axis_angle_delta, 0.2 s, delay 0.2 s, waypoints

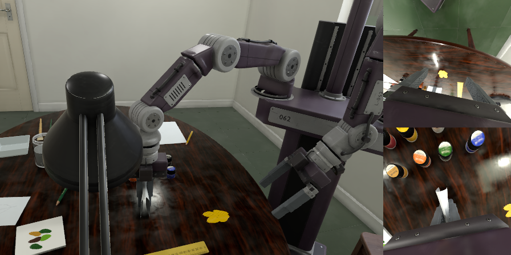R 513 -390 14, 0 0 -100, -63 78 0, 12. L 381 -78 85, 31 -54 -79, 87 50 0, 110. Camera 1010 -34 543, -82 -39 -43, -46 88 9

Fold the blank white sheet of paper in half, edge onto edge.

right position: 0.0 0.0 -0.1; rotation: -0.89 0.42 -0.18 0.1; gripper: 0.6
left position: 0.0 0.0 0.0; rotation: 0.65 -0.48 -0.58 0.3
